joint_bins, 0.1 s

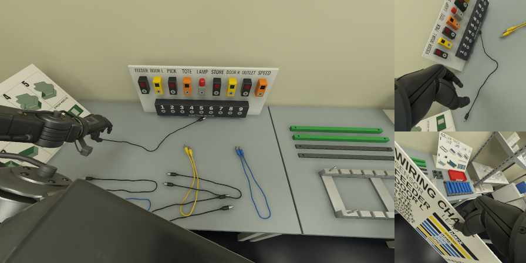R joints 41 113 -44 66 109 -71 -7, 284 -729 1272, -16 11 -98, 83 -52 -19, 0, tips 12 33 104, 17 43 105, 3 43 104, -11 40 102, -23 41 92. L joints 20 116 -71 133 -1 -26 87, 303 451 1037, 3 24 -97, -100 9 0, 14, tips 12 -21 105, 13 -58 105, 6 -37 62, -8 -34 56, -18 -33 50. Torso joints 873. Base. Head 23 54. Camera 115 21 1534, 54 23 -81, 39 -92 0

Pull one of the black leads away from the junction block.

128 126 128 124 128 127 125 0 128 128 128 128 128 128 128 128 128 128 128 128 128 128 128 128 129 129 130 129 126 128 44 128 128 128 128 128 128 128 128 128 128 128 128 128 128 128 128 135 139 119 128 128
